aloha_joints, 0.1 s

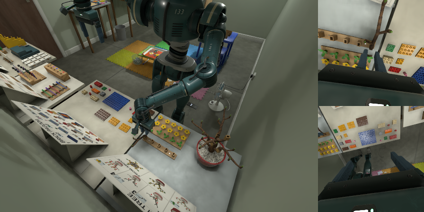R joints -24 138 32 108 -49 77 -143, 408 -266 455, 0 0 -100, 0 -100 0, 110. L joints 74 20 -103 63 84 -67 46, 544 135 96, 0 0 -100, 1 -100 0, 20. Torso joints 491. Base. Camera 839 421 779, -54 -36 -76, -56 83 1
[1.296, 0.351, -1.791, 1.094, 1.472, -1.177, 0.801, 0.19, -0.418, 2.401, 0.566, 1.880, -0.857, 1.352, -2.503, 1.00, 0.491, 0.000, 0.000, 0.000]

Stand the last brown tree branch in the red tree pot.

[1.293, 0.351, -1.791, 1.092, 1.469, -1.173, 0.799, 0.19, -0.418, 2.402, 0.566, 1.880, -0.857, 1.352, -2.502, 1.00, 0.491, 0.000, 0.000, 0.000]
